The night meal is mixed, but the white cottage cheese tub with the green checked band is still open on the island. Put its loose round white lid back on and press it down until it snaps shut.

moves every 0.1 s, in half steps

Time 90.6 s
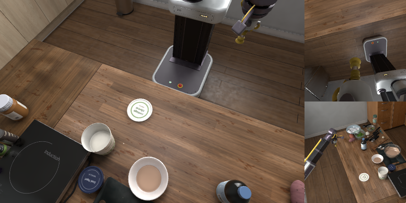C561 R560600356500600501409500542040e558562379

hold
R497500499
R495502498
R487506497
R480512497
R471516497
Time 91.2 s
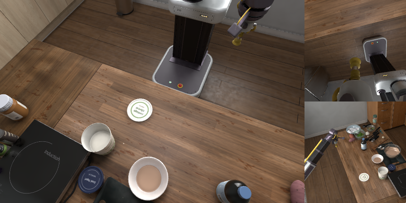C561 R557601356500600501409500542040e556563378

R463518494
R455520492
R449524488
R444530488
R440532488
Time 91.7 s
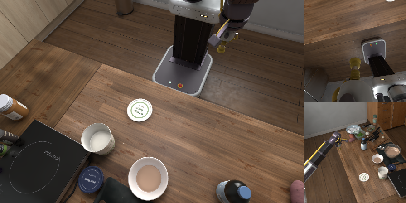C561 R546607354500600501409500542040e547568376

R431536488
R424540487
R421544487
R421542487
R420542485
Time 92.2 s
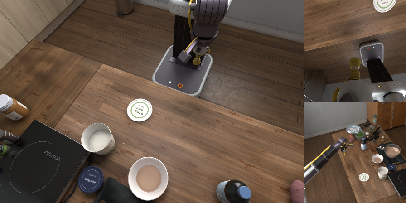C561 R528617350500600501409500542040e532576374

R418544484
R417548482
R417550482
R417554482
R418556484
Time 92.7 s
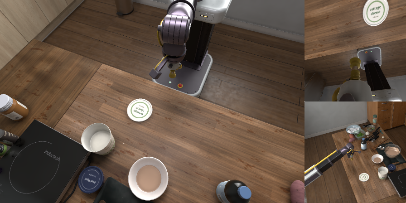C561 R508629346500600501409500542040e515586370

R418558486
R419558487
R424560487
R428562487
R433566487
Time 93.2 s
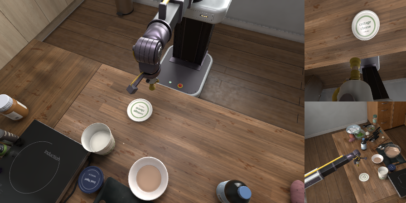C561 R491642343500600501409500542040e498598366

R440566488
R448564491
R455562492
R461562493
R467560492
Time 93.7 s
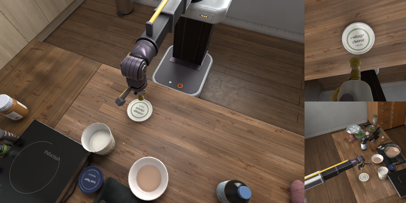C561 R479657341500600501409500542040e487611364

R477556494
R485550497
R491544500
R496536500
R497528499
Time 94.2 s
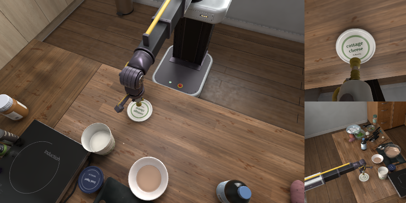C561 R475669340500600501409500542040e484621363

R498520501
hold
R501504502
hold
R500500500
hold
R500500500500500500460
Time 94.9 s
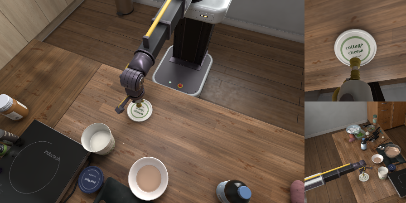C561 R475671340500600501409500542040e484624363

R499506498
R496510497
R495512496
R496512497
R497512499
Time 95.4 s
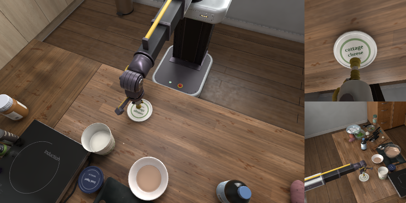C561 R474673339500600501409500542000e484626362

R499514498
R500514500
R500514500
R500512500
R500512500
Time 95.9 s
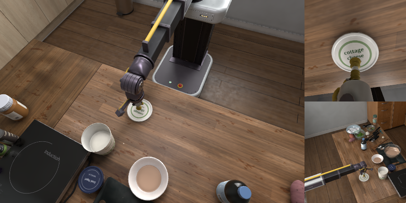C561 R474677339500600501409500542000e483628362

R500512500
R500512500
R500512500
R502514499
R501512502
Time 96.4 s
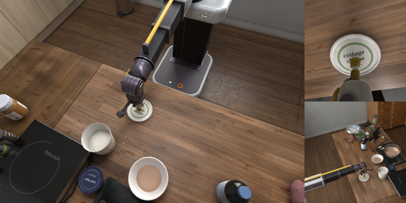C561 R474680339500600501409500542000e484631362

R500512500
R498508501
R500508500
R500506500
R500500500
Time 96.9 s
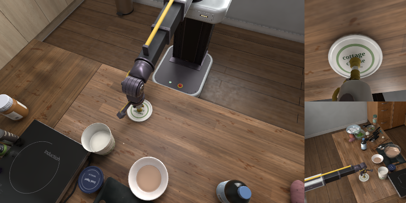C561 R474682339500600501409500542000e484633362

hold
hold
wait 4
R500496500
R500492500
R500484500
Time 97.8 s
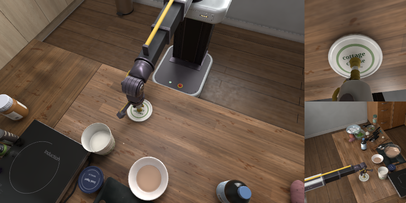C561 R474681339500600501409500542000e484632362

R500478500
R499468498
R498460496
R495454496
R495450496
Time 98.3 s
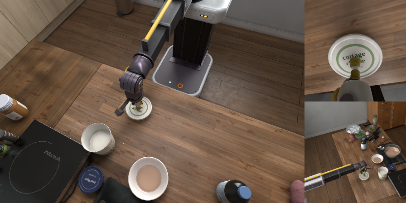C561 R474673339500600501409500542000e483625362

R494444492
R492438488
R487434484
R484434481
R479432477
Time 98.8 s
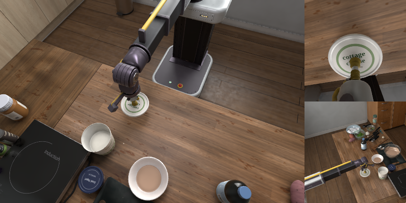C561 R472658336500600501409500542000e481612359

R475434473
R467438467
R462444461
R457456455
R451466449
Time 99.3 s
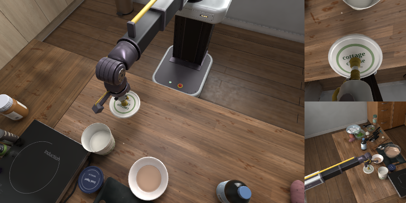C561 R465645329500600501409500542000e474600350

R449474445
R449482445
R450492447
R450502447
R451510449
